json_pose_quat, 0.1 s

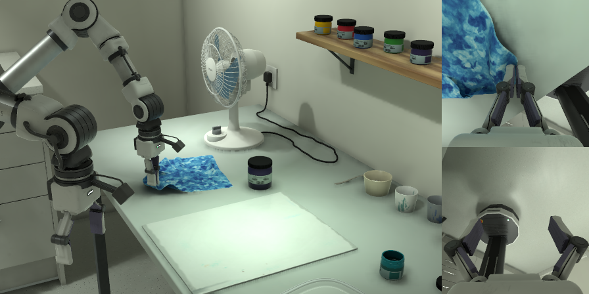R 679 -248 239, 0 -1 -100, 0 -100 1, 96. L 488 422 45, 0 1 -100, -15 -99 -1, 2. Camera 1233 -1062 806, -32 87 -37, 94 33 -2
{"right": {"position": [0.679, -0.248, 0.239], "rotation": [0.003, 1.000, 0.000, -0.001], "gripper": 0.096}, "left": {"position": [0.488, 0.422, 0.045], "rotation": [0.007, -0.997, 0.075, -0.001], "gripper": 0.002}}

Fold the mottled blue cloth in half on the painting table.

{"right": {"rotation": [0.002, 1.000, 0.000, -0.001]}, "left": {"position": [0.482, 0.397, 0.030], "rotation": [0.000, -0.997, 0.071, 0.000], "gripper": 0.004}}
